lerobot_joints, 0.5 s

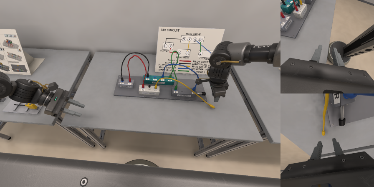R joints 97 31 -125 91 -77 -5 -119, 536 -384 92, -1 -36 -93, 100 -2 0, 34. L joints 90 80 -115 121 -35 27 -137, 364 307 154, 0 -77 -64, -100 -1 0, 34. Torso joints 791. Base. Head 5 54. Camera 123 6 657, 58 5 -81, 8 -100 0
{"right_j1.pos": 96.8, "right_j2.pos": 30.7, "right_j3.pos": -125.5, "right_j4.pos": 90.5, "right_j5.pos": -76.6, "right_j6.pos": -4.7, "right_j7.pos": -119.2, "right_grip.pos": 31, "left_j1.pos": 90.0, "left_j2.pos": 79.9, "left_j3.pos": -115.4, "left_j4.pos": 120.6, "left_j5.pos": -35.3, "left_j6.pos": 26.8, "left_j7.pos": -136.9, "left_grip.pos": 31, "t1.pos": 790.8, "forward.pos": 0.0, "left.pos": 0.0, "turn_left.pos": 0.0, "pan.pos": 4.6, "tilt.pos": 54.4}

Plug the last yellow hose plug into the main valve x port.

{"right_j1.pos": 93.8, "right_j2.pos": 30.8, "right_j3.pos": -125.9, "right_j4.pos": 89.1, "right_j5.pos": -75.0, "right_j6.pos": -6.4, "right_j7.pos": -117.8, "right_grip.pos": 31, "left_j1.pos": 90.0, "left_j2.pos": 79.9, "left_j3.pos": -115.3, "left_j4.pos": 120.6, "left_j5.pos": -35.3, "left_j6.pos": 26.7, "left_j7.pos": -136.8, "left_grip.pos": 31, "t1.pos": 790.8, "forward.pos": 0.0, "left.pos": 0.0, "turn_left.pos": 0.0, "pan.pos": 4.6, "tilt.pos": 54.4}
